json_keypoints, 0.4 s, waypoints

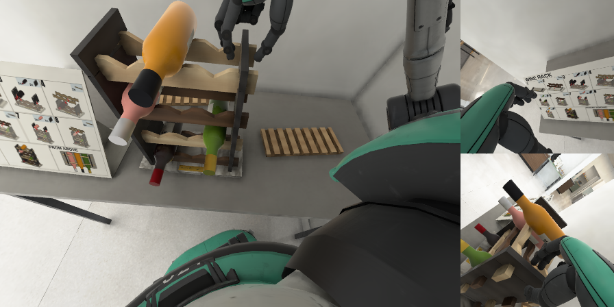R 387 -204 355, 23 -1 -97, 48 87 11, 34, tips 15 22 125, 24 71 126, 6 71 126, -10 41 64, -22 40 58. L 484 356 426, 0 0 -100, -100 0 0, 96, tips 15 12 123, 21 -106 124, 4 -106 125, -13 -107 122, -28 -104 102. Base. Head -27 50. Camera 130 -35 500, 45 -29 -84, -45 -89 7
{"right": {"points": [359.3, -203.6, 472.3, 373.5, -228.0, 352.6, 399.7, -180.9, 358.4], "thumb": [15.0, 22.2, 124.8], "index": [23.6, 71.2, 126.1], "middle": [6.0, 71.5, 125.7], "ring": [-10.3, 40.7, 63.7], "little": [-22.0, 39.9, 57.7]}, "left": {"points": [484.2, 355.6, 545.6, 426.1, 355.6, 425.6, 542.1, 355.6, 425.5], "thumb": [15.0, 12.0, 123.1], "index": [21.1, -105.7, 124.2], "middle": [4.0, -106.2, 125.3], "ring": [-12.6, -106.9, 121.5], "little": [-28.1, -104.4, 102.2]}, "base": [0.0, 0.0, 0.000], "head": [-0.470, 0.873]}

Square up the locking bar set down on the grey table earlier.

{"right": {"points": [358.7, -205.5, 511.7, 372.9, -230.0, 392.0, 399.1, -182.8, 397.8], "thumb": [15.1, 22.1, 124.8], "index": [23.6, 71.3, 126.1], "middle": [6.0, 71.5, 125.6], "ring": [-10.3, 40.8, 65.0], "little": [-21.3, 39.5, 58.9]}, "left": {"points": [484.3, 355.7, 545.5, 426.2, 355.6, 425.6, 542.2, 355.6, 425.5]}, "head": [-0.468, 0.872]}
